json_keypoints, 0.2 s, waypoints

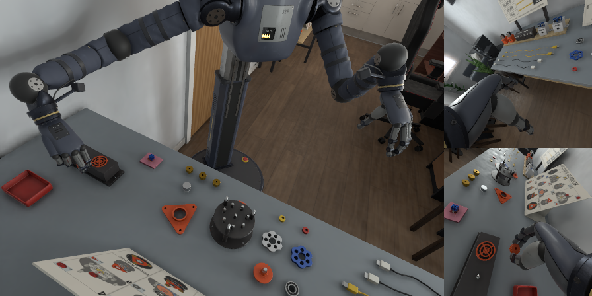R 324 -680 104, 0 1 -100, 90 43 0, 19, tips 15 30 124, 24 64 126, 7 63 125, -10 43 56, -22 42 51. L 579 116 241, 0 0 -100, -100 0 0, 96, tips 15 12 123, 21 -106 124, 4 -106 125, -13 -107 122, -28 -104 102. Base. Camera 875 -556 675, -62 35 -70, 38 92 13
{"right": {"points": [324.4, -681.1, 224.3, 306.7, -688.4, 104.3, 341.9, -671.8, 104.4], "thumb": [14.9, 29.6, 124.4], "index": [23.6, 64.2, 125.7], "middle": [6.6, 62.9, 125.0], "ring": [-10.0, 43.1, 55.8], "little": [-21.7, 41.9, 51.0]}, "left": {"points": [578.8, 115.6, 361.3, 520.7, 115.7, 241.3, 636.7, 115.7, 241.3], "thumb": [15.0, 12.0, 123.1], "index": [21.1, -105.7, 124.2], "middle": [4.0, -106.2, 125.3], "ring": [-12.6, -106.9, 121.5], "little": [-28.2, -104.4, 102.2]}, "base": [0.0, 0.0, 0.000]}

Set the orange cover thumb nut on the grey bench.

{"right": {"points": [354.9, -682.7, 216.9, 343.2, -684.0, 96.9, 366.7, -680.6, 96.9], "thumb": [15.9, 37.7, 122.3], "index": [22.7, 58.6, 124.4], "middle": [6.6, 59.9, 123.9], "ring": [-10.1, 43.4, 55.6], "little": [-21.3, 41.6, 51.2]}, "left": {"points": [579.0, 115.9, 361.2, 521.0, 115.9, 241.2, 637.0, 115.9, 241.2]}}
